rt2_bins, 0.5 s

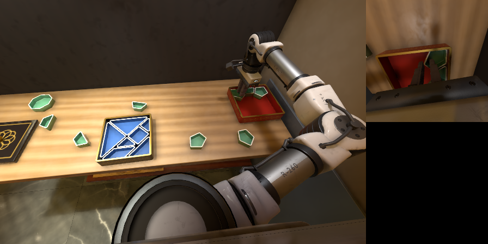R 732 -326 70, 1 -1 -100, 99 13 0, 15. Base. Head -6 54. Camera 243 -7 548, 59 -6 -81, -10 -99 0

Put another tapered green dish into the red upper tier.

0 129 219 130 127 129 59 219 128 128 128 128 128
